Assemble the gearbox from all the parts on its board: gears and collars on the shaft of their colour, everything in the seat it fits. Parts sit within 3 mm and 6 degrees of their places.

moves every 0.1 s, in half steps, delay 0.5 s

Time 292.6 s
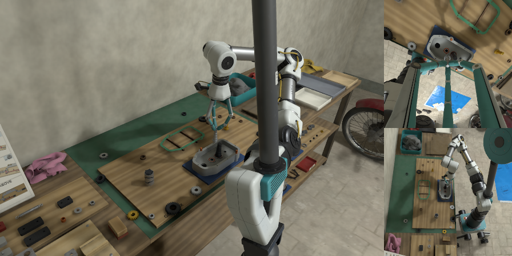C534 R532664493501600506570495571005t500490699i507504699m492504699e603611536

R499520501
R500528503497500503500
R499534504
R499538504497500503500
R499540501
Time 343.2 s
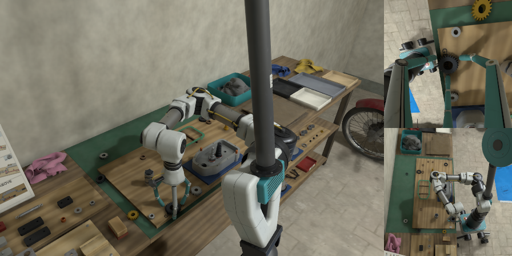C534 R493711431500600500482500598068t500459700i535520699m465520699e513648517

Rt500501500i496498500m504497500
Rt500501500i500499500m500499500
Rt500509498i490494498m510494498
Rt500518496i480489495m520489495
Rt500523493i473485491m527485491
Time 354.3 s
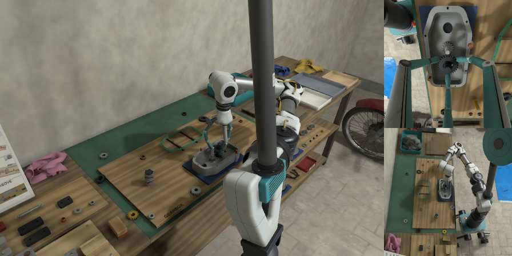C534 R538697502500600500473500596049t500469699i527515699m473516699e614648542

R500500497
hold
hold
hold
hold
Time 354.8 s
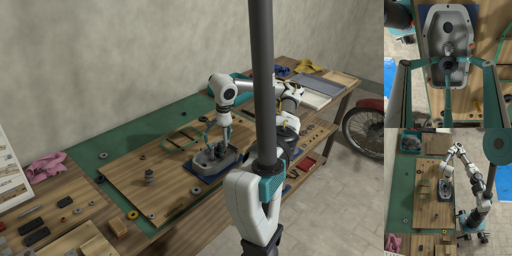C534 R538699502500600500473500596049t500469699i527515699m473516699e614649542

R501496496500502500500
R501498496
hold
R500500497
R500502497
hold
R501502496
hold
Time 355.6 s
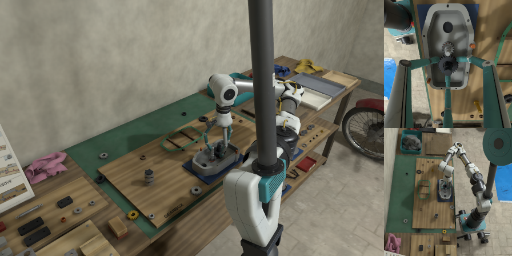C534 R539700502500600500474500597049t500469699i527515699m473516699e615649542

hold
hold
hold
R501498496
R500500497
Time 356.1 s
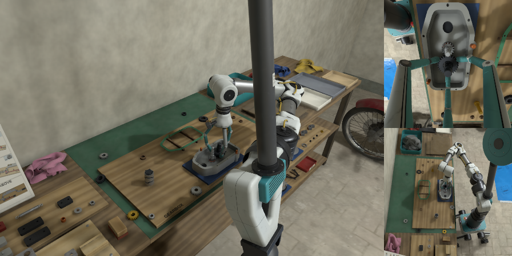C534 R539701502500600500474500597049t500469699i527515699m473516699e615649541

Ri476484492m524483492
R500500497
hold
R500500497
R499502496
R500504497
R500504497
R500504497
hold
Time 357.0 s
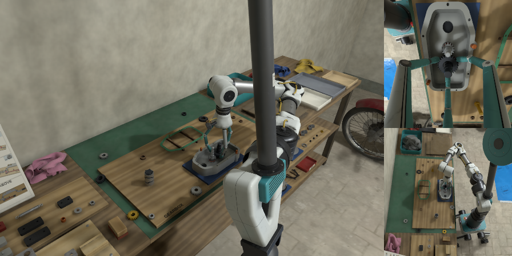C534 R539701502500600500474500597049t500469699i527515699m473515699e615649541

hold
R500498497
hold
hold
hold
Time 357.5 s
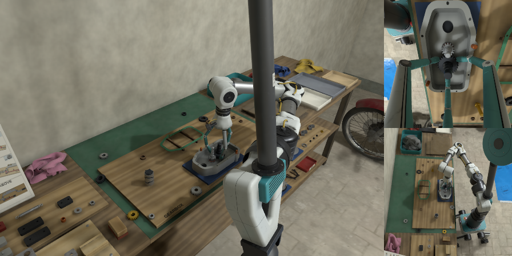C534 R539703502500600500474500597049t500469699i527515699m473515699e615649541

hold
R500500497
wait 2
Rt500510498i488492497m512492497
R500498497t500499500i500500501m500500501
Ri501500500m499500500
Rt500499500i501500500m499501500
Rt500499500i501501499m499501499
R501498496t500498500i502501500m498501500
Rt500498500i502501500
hold
Rt500499500
Ri501501500m499501500
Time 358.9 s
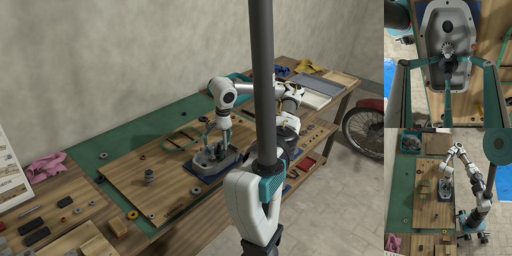C534 R538703502500600500474500597056t500466699i530517699m470517699e615650541

R500492497t500499500
R500484497
R500470497
R500454497
R500436497e496480501
R501420499
R506418514t500502500i497499500m503498500
R510428538t500508499i491495499m510494499
R514450562499504499500t500503500i498499500m502499500
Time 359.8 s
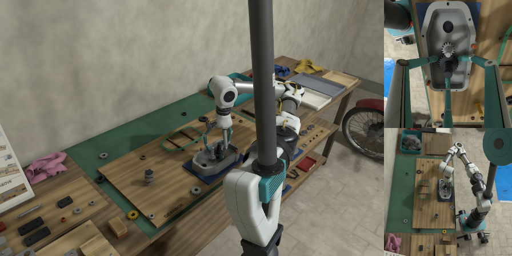C534 R539701502500600500474500597060t500463699i532518699m468518699e615649541

R520472579500512500500t500506499i493496499m507496499
R523490585500520500500t500500501i500500501m499501501
R524502589501526499500t500504500i494496500m507496499
R523506590501528499500t500500501i500500501m500500501
R520510593503530500500t500504499i496498499m504497499
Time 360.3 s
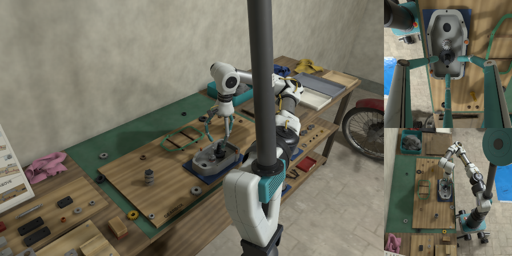C534 R539687504499600500474500597052t500467699i528516699m472516699e614645542

R520510590503530500500t500510498i489494497m511494497
R523510588503530500500t500499500i500500501m500500501
R524510586503530500500t500503500i496497500m505498500
R524510589503532500500t500499502i503502502m496502502
R524510589503530500500t500503501i499499501m500500501
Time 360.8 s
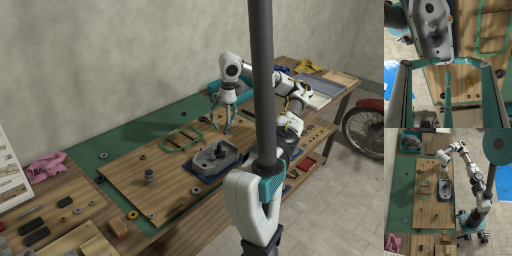C534 R544684523500600499487501599040t500472699i522513699m478512699e624647538

R524512589503528500500t500503501m499500501
R521518581503522500500t500505498i493496498m508495498
R514526562501516501500t500502500i499500500m501500500
R509530545
R504530533
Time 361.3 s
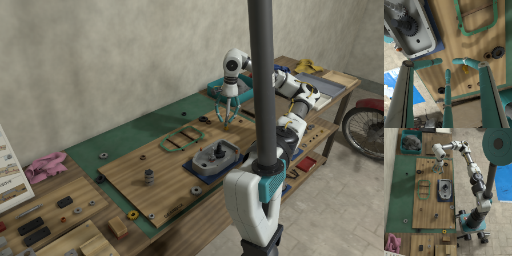C534 R548687542500600499510501600028t500477699i517510699m484510699e630648534

R501524524
R500518514i501500500
R500510508501500499500
R499506504
R499502501
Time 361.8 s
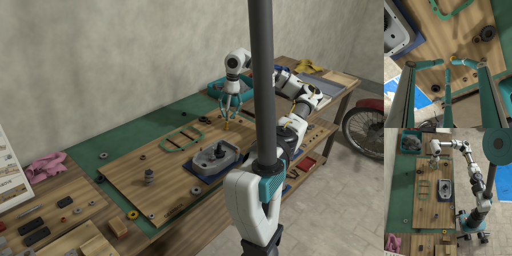C534 R552692558499600499525501597025t500480699i516509699m484509699e633649533

R500500500
hold
hold
hold
hold
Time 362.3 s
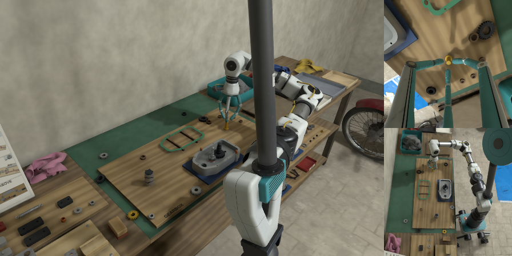C534 R553696562500600500525500597026t500480700i517510700m483510700e633650533

R500498497t500502499i498499499m502499499
R501502499t500501500i499500500m500499500
R501506499
R503510497
R503510497
R503510497
R500512497
R500512497
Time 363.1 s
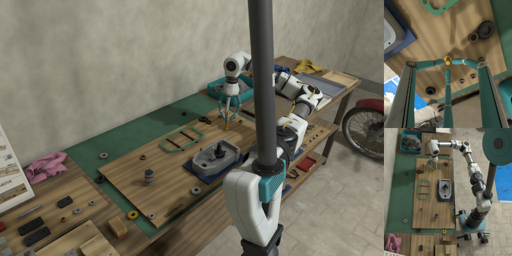C534 R552697563500600500525500597024t500481699i516509699m484510699e633650533

R499512496
R500508497
hold
R501500499
hold
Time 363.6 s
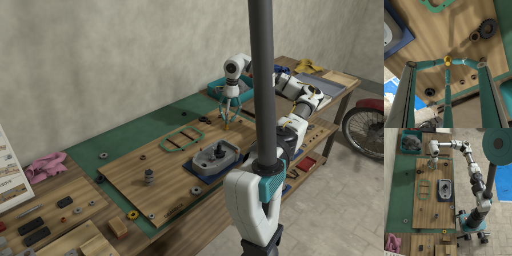C534 R553699563500600500525500597025t500481700i516510700m483509700e634650533

hold
hold
R497496497
R496496496
hold
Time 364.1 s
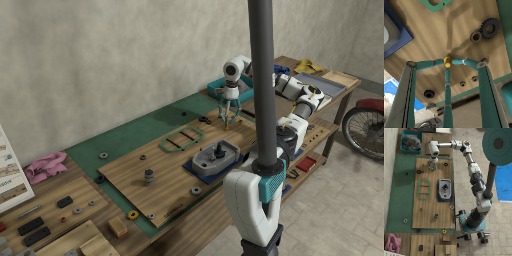C534 R553702563500600500525500597025t500481700i516510700m483509700e634650532

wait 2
Rt500505500i496497500m505498500
hold
Rt500505500i496497500m505498500
Rt500505500i495498500m504497500
Rt500505500i495498500m504497500
Rt500501500i499499500m501499500
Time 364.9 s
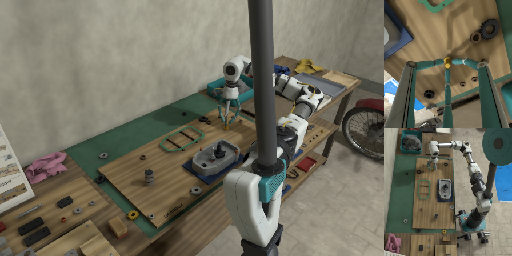C534 R552702563500600500525500597025t500481700i516510700m483509700e634650533

Rt500505498i494496497m507496497
Rt500509496i489493495m512493495
Rt500512495i486492493m515491493
Rt500511496i486492494
hold
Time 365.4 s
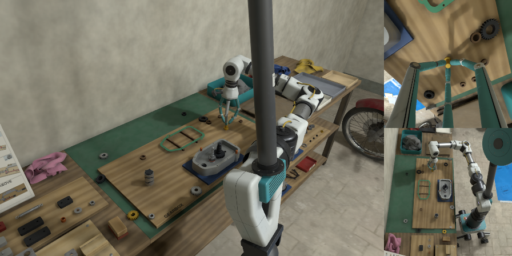C534 R552702563500600500525500597012t500488700i511507700m489507700e634650533

Rm514492494
hold
hold
hold
hold
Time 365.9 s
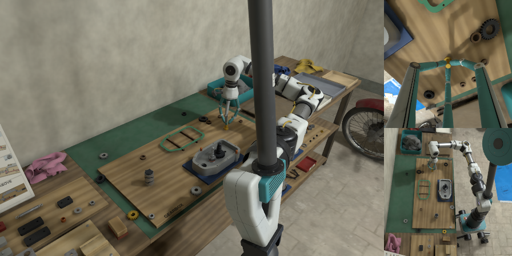C534 R552702563500600500525500597010t500490699i510506699m490506699e634650533

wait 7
R500494497
hold
R500492497
R500492497
R500490497
hold
R501492496
hold
hold
hold
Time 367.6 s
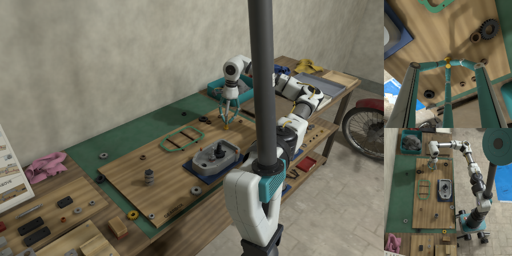C534 R552701563500600500525500597010t500490699i510506699m490506699e634650533

R499492496
R499486493t500509497m515493494
R499476490
R499466484
R500458477
R501454470
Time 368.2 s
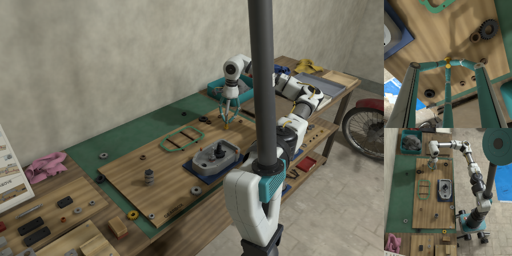C534 R552700563500600500525500597010t500490699i510506699m490506699e634650533

R500458460
R499466451
R494476443501500499500
R494482441
R493482439501500499500
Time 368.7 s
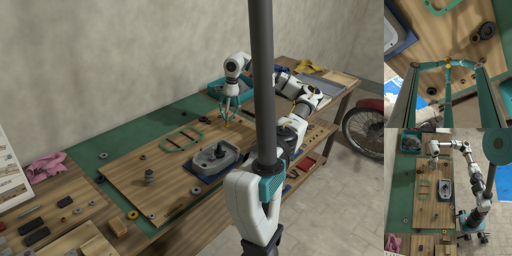C534 R552696561500600500525500597010t500489699i510506699m490507699e633649533

R494482438501500499500
R496482439
R496482439501500499500
R494484438
R491488435501500499500i486493495m515492494
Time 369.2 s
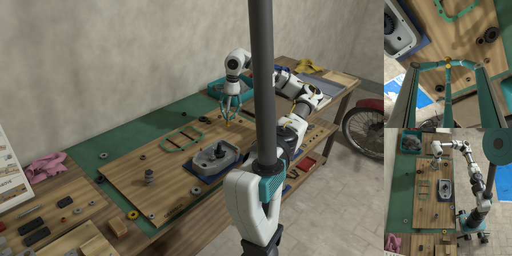C534 R552690551500600501525499597010t500489699i510506699m490507699e633649533

R491490432
R491492432
R493494434
R493494436
R493494439
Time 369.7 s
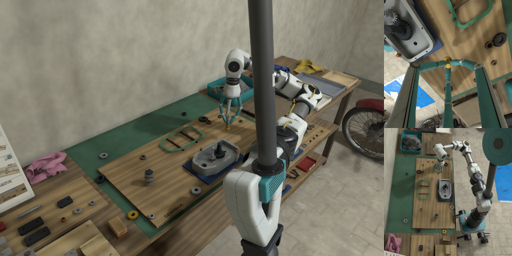C534 R550687540501600503525497597010t500489699i510506699m490507699e631649534

R493494439
R494494438
R494496438
R494504446
R496514456
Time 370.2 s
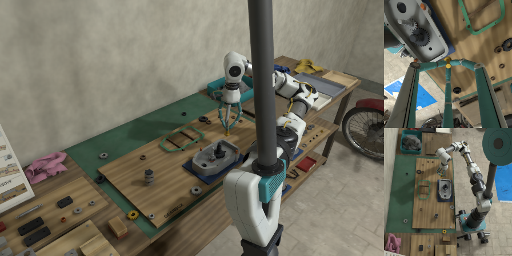C534 R549686527501600503525496597010t500490699i510506699m490507699e628648536

R496524470i485493494
R497530483
R499530490
R499526493
R499518493
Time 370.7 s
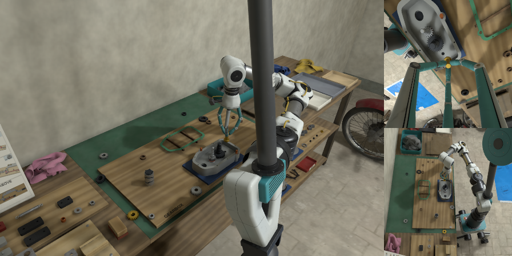C534 R547685514501600503525496597010t500490699i510506699m490507699e623648538

R500512494
hold
R500502497
hold
hold
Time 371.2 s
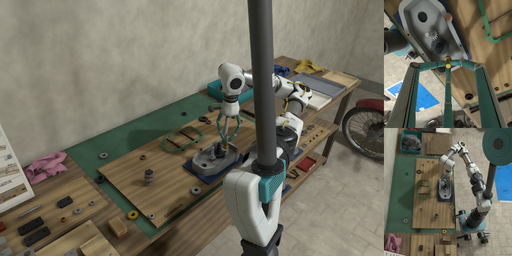C534 R546691510502600503525497597010t500490699i510506699m490507699e623649538

hold
hold
R500498497
R500500497
hold
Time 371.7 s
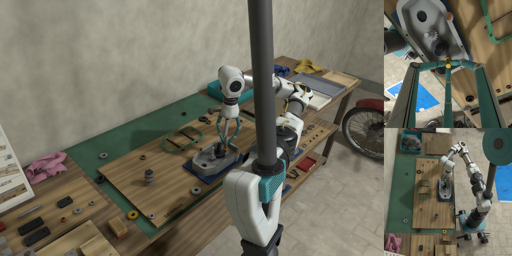C534 R546694510502600503525497597010t500490699i510506699m490507699e623649538

R500500500
R500500500
R499500499
R499500496
R499500496
R501502496
hold
R501502496
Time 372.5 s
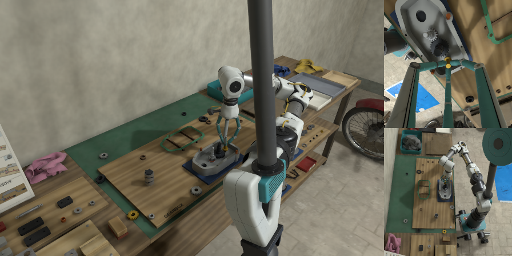C534 R546694510501600503525497597010t500490699i510506699m490507699e624649538

hold
R500500497
R500500497
R500500497
R500500497
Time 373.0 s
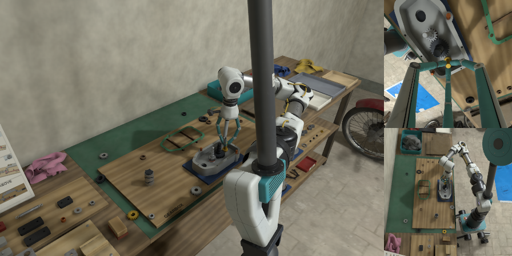C534 R546695510501600503525497597010t500490699i510506699m490507699e624650538

R500500497
hold
hold
hold
hold
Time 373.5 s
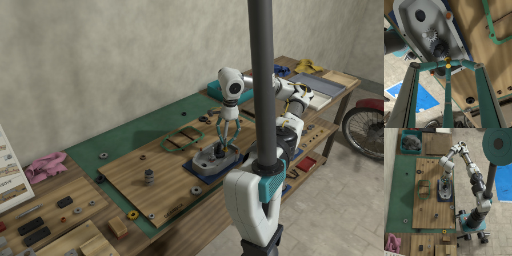C534 R546696510501600503525497597010t500490699i510506699m490507699e624650538

hold
hold
R500498497
R500500497
Rt500508498i485492494m516491493
R501502496
hold
R501502496
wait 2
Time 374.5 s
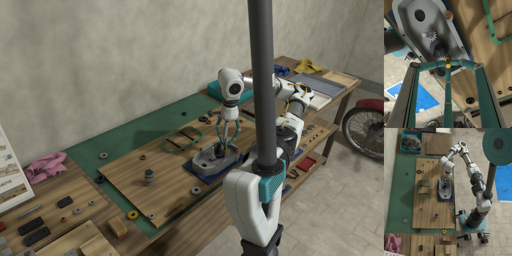C534 R546696510501600503525497597010t500490699i510506699m490507699e624650538

R499500496
hold
hold
Rt500504498i493496497m508496497
R500498497t500499500i500500501m501500500
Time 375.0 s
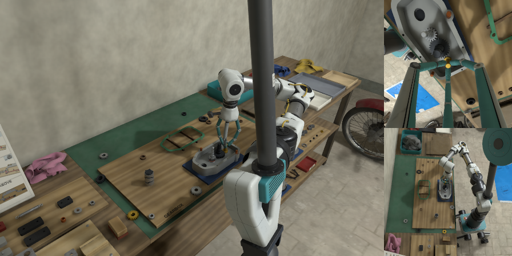C534 R546697510501600503525497597010t500489699i510506699m490506699e625650537

Ri501500500m499500500
Rt500498500i501501500m499501500
Rt500498500i501501499m498501500
Rt500497500i502501500m498501500
Rt500494500i505503500m495502500
Ri504502500m496502500
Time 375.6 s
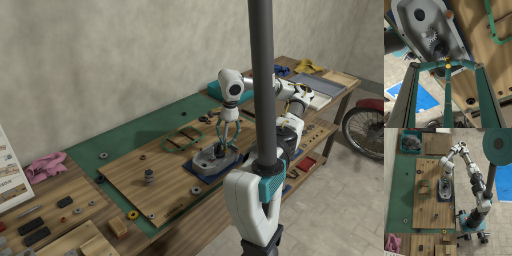C534 R546697510502600503525497597013t500488699i512507700m489507700e625650537

hold
hold
R501486499
R501476499
R500456497
R497444494t500499500i501501500m499501500e486486506
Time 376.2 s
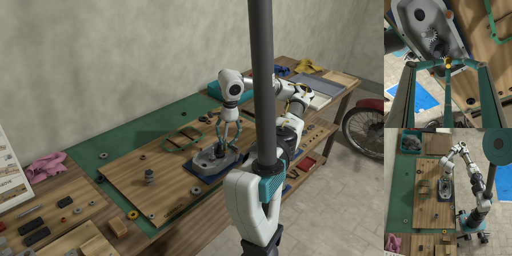C534 R546697510501600503525497597025t500481699i516509699m484510700e625650537

R483436477500502500500e458482517
R465438459500506500500t500498500i502501500m498501500e428478527
R446456441500518500500e401482534
R433476431500528500500t500497500i502501500m498501500e387482531
R425490422499536501500t500498500i502501500e378482526
R421496418497540503500t500498500i502501500m498501500e378478517
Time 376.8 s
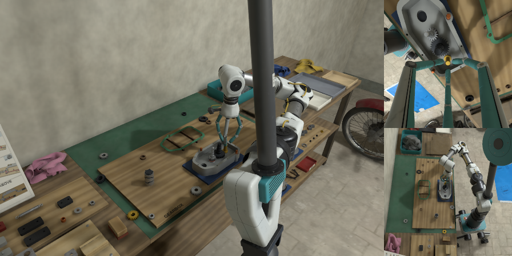C534 R546692510501600503525497597026t500480699i517510699m483510700e623649538

R421498415497540503500i502501500e384466509
R422498414497540503500t500498500i502501500m498501500e388458499
R426498412499542501500e388460493
R426502412497540503500t500498500i502501500m498501500e388470487
R425508417497534503500e390476480
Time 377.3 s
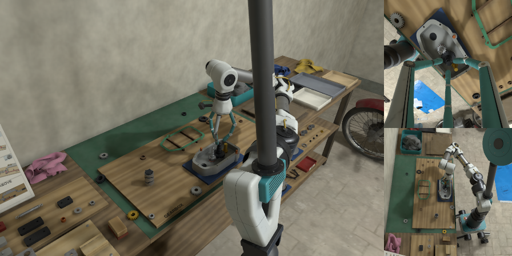C534 R537684501501600503536497593032t500477699i519511699m481511700e601644545

R422512419497526503500t500499500
R424512421t500499500
R425516422m499500500
R425518425
R425518428t500499500i501501500m499501500
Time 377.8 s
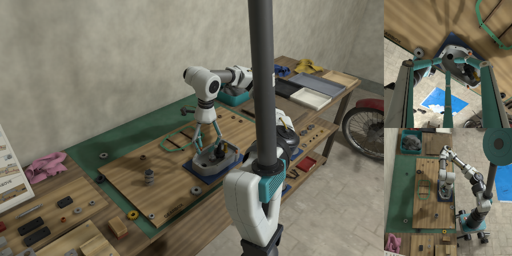C534 R520684483501600501562499579038t500474699i522513700m478513700e574635545

R424520427501500501500e407494455
R422520425t500499500i501501500m499501500
R421520424
R424518424t500499500i501501500
R425518425
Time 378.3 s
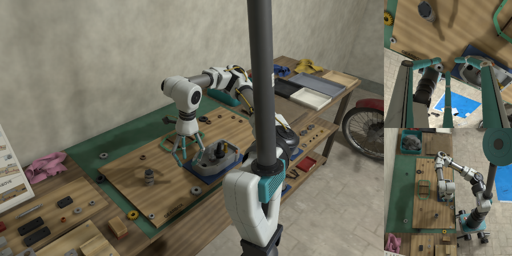C534 R502687465500600500572500569041t500473700i523513700m477513700e549632538

R425518428t500499500m499500500
R422518428i501500500
R422520428
R425526428
R432532432
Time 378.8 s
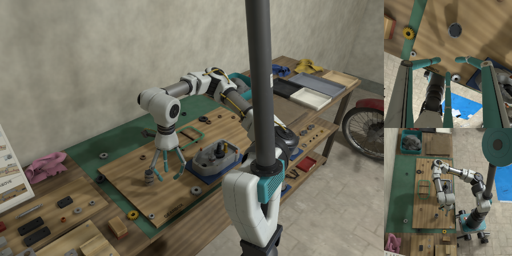C534 R485692450501600501572499569044t500471700i525514700m475514700e527631526

R443540441
R456544451
R469540463
R479534473
R486524483
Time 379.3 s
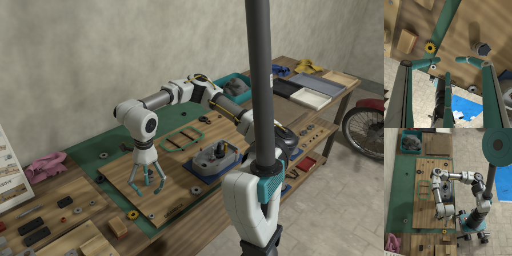C534 R468696435501600501572499569046t500470700i526515700m475514700e511633512

R490518487
R493512490
R496508493
hold
R500502497
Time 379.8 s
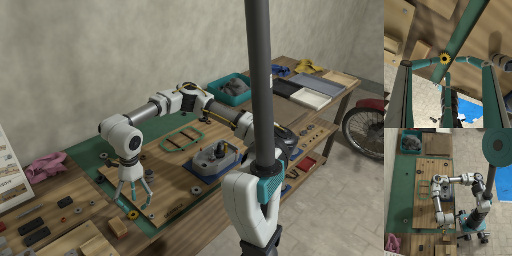C534 R459705426500600501572499569046t500470700i526515700m475514700e503637502

hold
hold
hold
hold
hold
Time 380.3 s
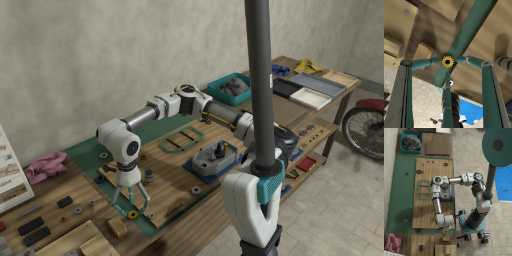C534 R457708424500600501572500569046t500470700i526515700m475514700e502638501

R501500496
R503504497
R501508496
R501510496
R501512496
R500514497
R500514497
R500514497
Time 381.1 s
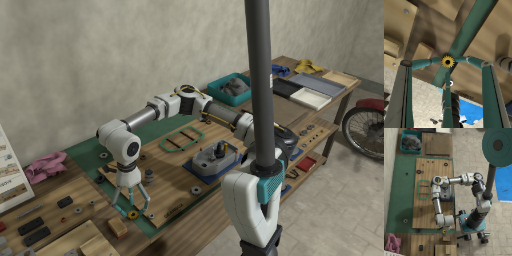C534 R457708424500600501572500569046t500470700i526515700m475514700e502639501

R500514497e501506501
R503514497e503504503
R503510497
R503508497
hold
